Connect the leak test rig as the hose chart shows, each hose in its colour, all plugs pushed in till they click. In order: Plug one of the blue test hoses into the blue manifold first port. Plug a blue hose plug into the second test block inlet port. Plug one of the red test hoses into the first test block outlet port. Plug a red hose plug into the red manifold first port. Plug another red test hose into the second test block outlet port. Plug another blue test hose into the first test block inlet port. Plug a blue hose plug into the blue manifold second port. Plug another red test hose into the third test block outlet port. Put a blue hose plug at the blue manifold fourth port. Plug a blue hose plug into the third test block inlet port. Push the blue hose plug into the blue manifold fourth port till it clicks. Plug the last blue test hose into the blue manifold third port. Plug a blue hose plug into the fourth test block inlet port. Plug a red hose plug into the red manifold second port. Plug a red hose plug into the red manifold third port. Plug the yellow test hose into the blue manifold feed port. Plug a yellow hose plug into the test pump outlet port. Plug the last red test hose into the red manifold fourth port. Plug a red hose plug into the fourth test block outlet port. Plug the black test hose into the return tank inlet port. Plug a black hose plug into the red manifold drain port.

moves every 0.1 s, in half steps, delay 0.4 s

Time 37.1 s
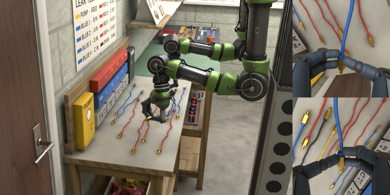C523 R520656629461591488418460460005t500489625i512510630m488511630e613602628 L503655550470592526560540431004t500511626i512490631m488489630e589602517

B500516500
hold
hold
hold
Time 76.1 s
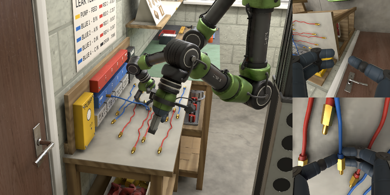C523 R500688657494600499402494481007t500486626i512510630m488511630e555590624 L505618470485590541464534413024t500521630i512480630m488480631e585602502

Rt500508497i500493497m500492496
R503492499t500507497
hold
Ri500493496
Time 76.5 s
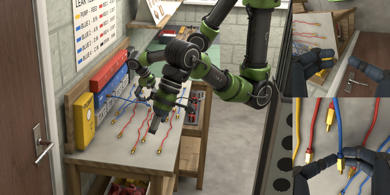C523 R500681657494600499402494481008t500486627i512510630m488511630e559592622 L505618470485590542464534413024t500521630i512480630m488480631e585602502

hold
R501496498499496502500
R501488494499492502500
R495478487498482506500
R486466477497472507500
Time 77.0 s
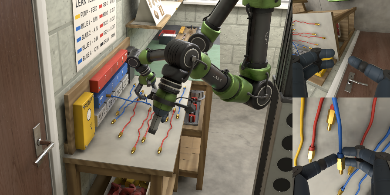C523 R500679657494600499402494481007t500486627i512510631m488511631e561593621 L505618470485590542464534413024t500521630i512480630m488480631e585602502

R478460466495460511500
R468456458494452513500
R461458448492446514500
R458462442489442515500
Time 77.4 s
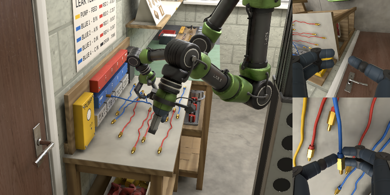C523 R499677655492600498404492475007t500486627i512510631m488511631e562594620 L505618470485590541464534413024t500521630i512480630m488480631e585602502

R455472437487440514500
R452482435487440514500
R448494434485440513500
R446508433484440511500
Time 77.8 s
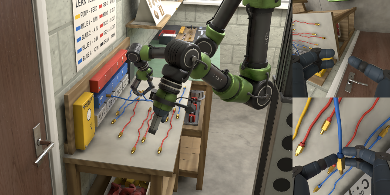C523 R493670648486599491415484449007t500486627i512510631m488511631e566596616 L505618470485590542464534413024t500521630i512480630m488480631e585602502

R450522435484440511500
R452530435483442508500t500509495i500492495m500491495
R453536442483444508500t500510495i500491495m500490495
R455540452484448506500t500511494i500490494m500489494
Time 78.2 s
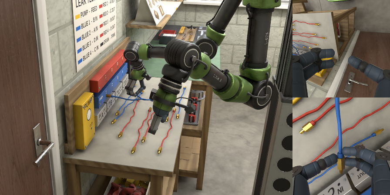C523 R484667636485596477440473425007t500486627i512510631m488511631e566596614 L505618470485590542464534413024t500521630i512480630m488480631e585602502

R458538466487456505500
R460532481490468502500
R466522492495480502500
R474510500497490501500
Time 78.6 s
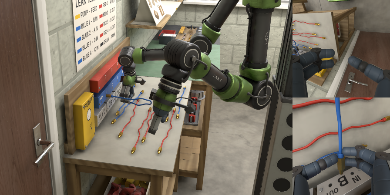C523 R476673625491593464471463412007t500486627i512510630m488511631e559593613 L505618470485590542464534413024t500521630i512480630m488480631e585602502

R484500502
R493496501t500509495i500491495m500490495
Rt500507497i500493496m500492496
hold
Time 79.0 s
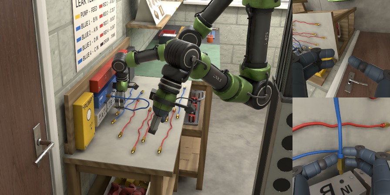C523 R469679621498590457488457410007t500486627i512510630m488511631e547587614 L505618470485590542464534413024t500521630i512480630m488480631e585602502

hold
hold
R492498503501502507500
R482498505502506512500
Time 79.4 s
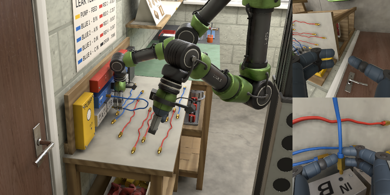C523 R467679622498590457489457410007t500486627i512510630m488511631e544584615 L505618470485590542464534413024t500521630i512480630m488480631e585602502

R478498506
R481498505501504507500
R482500505502504510500
R482500507503506512500
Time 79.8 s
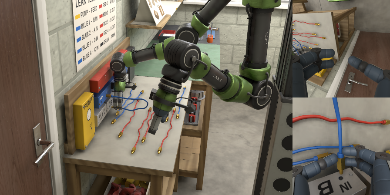C523 R466679622496590457489457410007t500486627i512510630m488511631e544584615 L505618470485590542464534413024t500521630i512480630m488480631e585602502

R487500505502506512500 L500500500
Rt500508496i500492496m500491495
R497496503t500510495i500491495m500490494
Rt500511494m500489494
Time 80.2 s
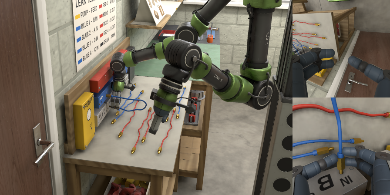C523 R463679623490590458489457410007t500486627i512510630m488511631e543583615 L506618470485590542464534413024t500521630i512480630m488480631e585602502

Rt500512493i500490494m500488493
hold
R497496503
R498492504501502503500
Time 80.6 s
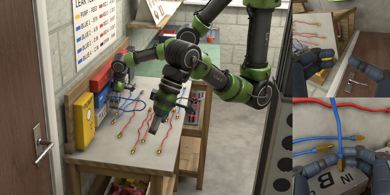C523 R462679623485590459489457410007t500486627i512510630m488511631e545585615 L506618470485590542464534413024t500521630i512480630m488480631e585602502

R498490504500502504500
R498486504501502507500
R496486505
R491488507500502504500
R484490506
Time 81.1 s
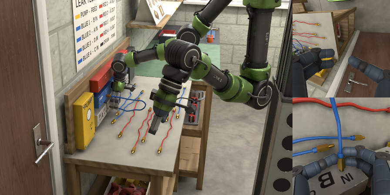C523 R462679623485590459489458410007t500487627i512510630m488511631e545585615 L505618470485590542464534413024t500521630i512480630m488480631e585602502

R482492507
R479490508
R477490507
R479490508
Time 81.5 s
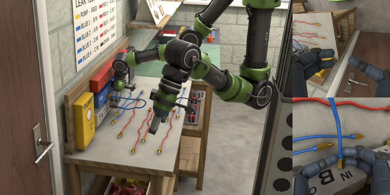C523 R462678624483590460489458410007t500487627i512510630m488511632e548587614 L505618470485590542464534413024t500521630i512480630m488480631e585602502

hold
hold
hold
hold
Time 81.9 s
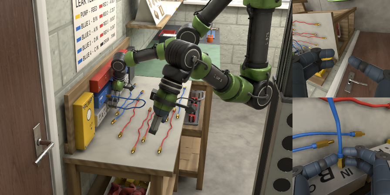C523 R460678624483590460489457410007t500487627i512510630m488511632e545585615 L505618470485590542464534413024t500521630i512480630m488480631e585602502

hold
R494492504
R501494503t500511494
R501494503t500507496i500494496m500493494
Rt500499500i500503499m500502497
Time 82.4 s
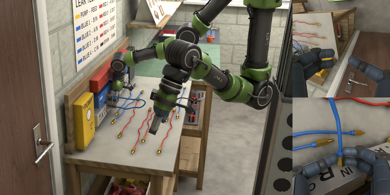C523 R460678624482590460488457410007t500487627i512510630m488511632e544584615 L506618470485590542464534413024t500521630i512480630m488480631e585602502

Rt500493502i500509500m500508499
Rt500492502i500509500m500508499
Rt500492502i500508501m500508500
Rt500497501i500503501m500503500
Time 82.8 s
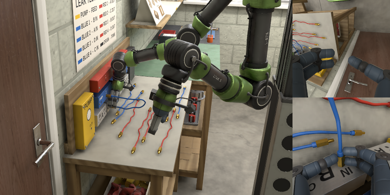C523 R460678624482590460489458410008t500486627i512511630m488512632e546585615 L505618470485590542464534413024t500521630i512480630m488480631e585602502

hold
Rt500501500
R508492501
R514486504
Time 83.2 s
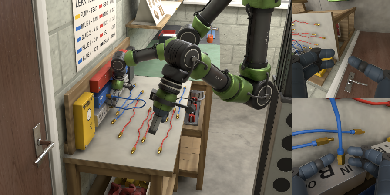C523 R459677624482590460489457410025t500478629i512520630m488520630e546585615 L505618470485590542464534413024t500521630i512480630m488480631e585602503

R525472509
R537458514
R556442522501500503500m500502501
R573436527
R589434532503500503500
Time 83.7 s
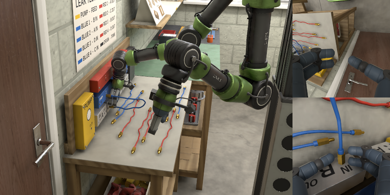C523 R460676625482590460489458410024t500479630i512520631m488519630e547586615 L505618470485590542464534413024t500521630i512480630m488480631e585602502

R598434536503498503500
R605434535505498504500
R607434534505498504500
R611432535504500506500
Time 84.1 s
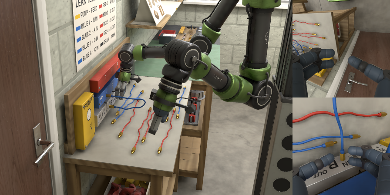C523 R470666629480590461489458410024t500479630i512520631m488520631e559593614 L505618470485590542464534413024t500521630i512480630m488480631e585602503

R614432539
R618430540502500505500
R618430539503498503500
R618430539505498504500
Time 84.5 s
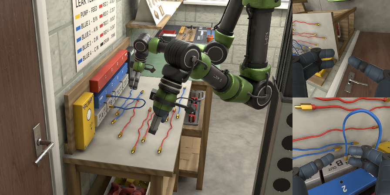C523 R487655635478590463491460409024t500479630i512520631m488520631e577600612 L505618470485590542464534413024t500521630i512480630m488480631e585602502

R618430539505498504500
R618434540505498504500
R618436545505498504500
R616436544502500505500
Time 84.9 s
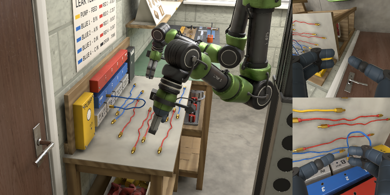C523 R506643642475590465492462408024t500479630i512520631m488520631e593603607 L505618470485590542464534413024t500521630i512480630m488480631e585602502

R615436541502500505500
R604440537503500503500
R589448530504498502500
R566458520504498502500
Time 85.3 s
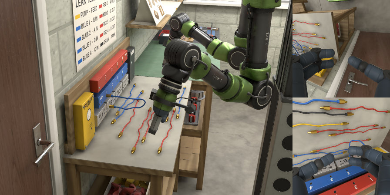C523 R526631650472590467494464407024t500479630i512520631m488520631e603603601 L505618470485590542464534413024t500521630i512480630m488480631e585602502

R545470511
R525484507
R512494503500500500500
hold
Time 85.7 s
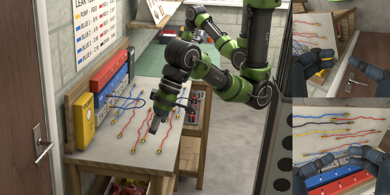C523 R543621656469590468496465406024t500479630i512520631m488520631e606602595 L505618470485590542464534413024t500521630i512480630m488480631e585602502

hold
B500499500
B500492500
B500479500
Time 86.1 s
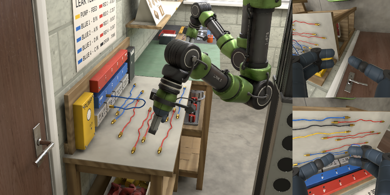C523 R547619657469590469496466406024t500479630i512520631m488520631e606602594 L505618470485590542464534413024t500521630i512480630m488480631e585602502

R504500506 B500464500
B500453499
B500447499
B500446499
B500450500
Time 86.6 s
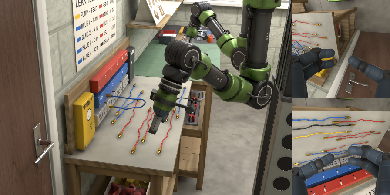C523 R547618659469590469496466406024t500479630i512520631m488520631e607602598 L506618472485590542464535413024t500521630i512480630m488480631e585602506

B500460500
B500473500
B500487500
hold
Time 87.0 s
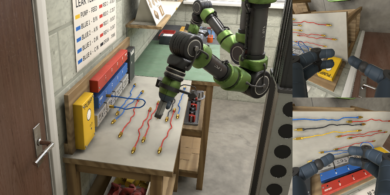C523 R553619683469590468496465406024t500479630i512520631m488520631e611602619 L511617497485590541464534413024t500521630i512480630m488480631e590602527

hold
hold
hold
hold
